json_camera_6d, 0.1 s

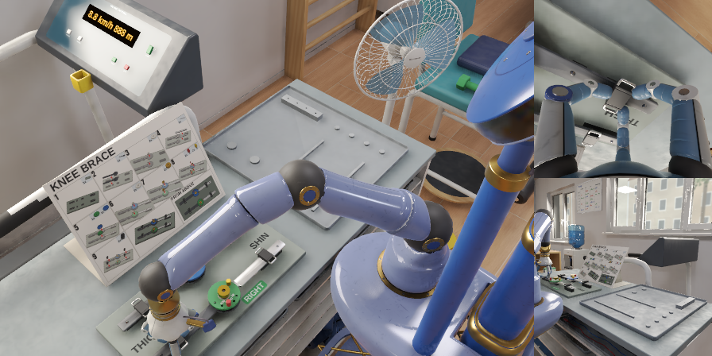R -207 369 1173, -1 69 72, -68 53 -51, 30, tips 0 -25 132, 19 11 132, -19 11 132. Base. Camera 1138, 1 -69 -72
{"arm": {"position": [-0.207, 0.369, 1.173], "rotation": [0.736, 0.493, -0.464, -0.677, 0.529, -0.512], "gripper": 0.030, "thumb": [0.000, -0.025, 0.132], "index": [0.019, 0.011, 0.132], "middle": [-0.019, 0.011, 0.132]}, "base": [0.000, 0.000, 0.000]}

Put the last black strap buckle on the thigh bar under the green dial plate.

{"arm": {"position": [-0.206, 0.369, 1.173], "rotation": [0.736, 0.493, -0.464, -0.677, 0.529, -0.512], "gripper": 0.032, "thumb": [0.000, -0.026, 0.132], "index": [0.020, 0.011, 0.132], "middle": [-0.020, 0.011, 0.132]}, "base": [0.000, 0.000, 0.000]}
